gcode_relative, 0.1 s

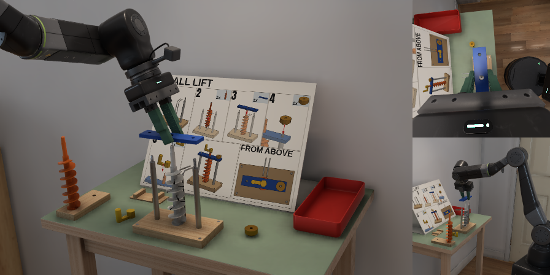R 606 16 215, 11 -39 -91, -96 -27 -1, 29. Camera -67 -748 531, 68 67 -31, 69 -72 -5

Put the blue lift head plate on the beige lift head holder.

G91 G1 X0.4 Y1.3 Z1.1 A0.0 B0.0 C0.0 S0.4
